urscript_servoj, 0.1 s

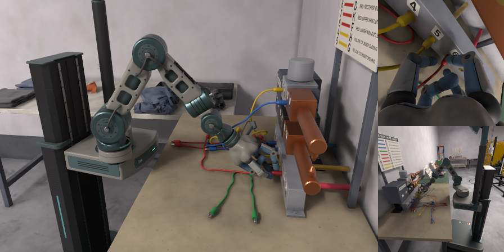R joints 55 -75 25 123 3 -15 94, 647 18 39, 71 19 -68, 26 -97 -1, 25, tips 0 -24 157, 28 0 157, 0 20 157, 23 0 98. Torso joints 555. Base. Camera 758 -962 601, -35 86 -38, 93 36 -2
servoj([0.9663, -1.3060, 0.4306, 2.1491, 0.0554, -0.2592, 1.6461])
rq_move(215)
set_thumb([0.000, -0.024, 0.157])
set_index([0.028, 0.000, 0.157])
set_middle([0.000, 0.020, 0.157])
set_ring([0.023, 0.000, 0.098])
set_torso([0.555])
set_base([0.000, 0.000, 0.0000])

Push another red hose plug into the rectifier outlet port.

servoj([0.9662, -1.3053, 0.4311, 2.1482, 0.0553, -0.2585, 1.6459])
rq_move(214)
set_thumb([0.000, -0.023, 0.157])
set_index([0.029, 0.000, 0.157])
set_middle([0.000, 0.022, 0.157])
set_ring([0.023, 0.000, 0.099])
set_base([0.000, 0.000, 0.0003])
